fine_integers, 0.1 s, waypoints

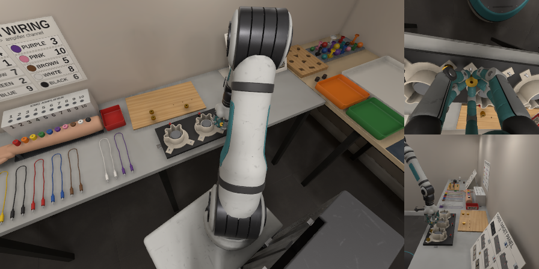R 431 -304 70, 9 6 -99, 83 55 10, 19, tips 0 -18 147, 16 -6 146, 10 14 147, -10 15 146, -16 -5 146. Base. Head -37 54. Camera 1 140 816, 47 -36 -81, -60 -80 0
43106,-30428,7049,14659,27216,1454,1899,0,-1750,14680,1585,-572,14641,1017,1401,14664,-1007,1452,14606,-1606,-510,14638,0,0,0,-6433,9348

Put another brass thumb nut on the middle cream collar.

43243,-30431,5302,14732,27214,1436,436,0,-619,14088,153,-67,13773,102,108,13789,-214,259,13799,-173,-46,13795,0,-6,-1,-6405,9331
